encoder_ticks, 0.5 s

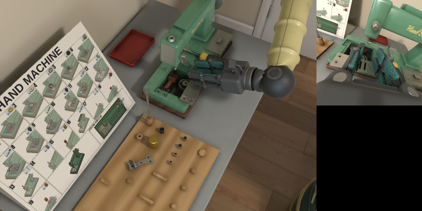R joints 89 30 77 117 17 94 102, 807 -34 97, 91 -20 -38, -20 -98 4, 35. Torso joints 531. Base. Camera 727 605 840, 17 -54 -82, -96 -29 -1
3065,2395,2924,3375,2241,3119,3204,35,531,0,0,2048

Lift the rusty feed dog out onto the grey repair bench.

3037,2399,2955,3316,2236,3045,3262,32,531,0,0,2048
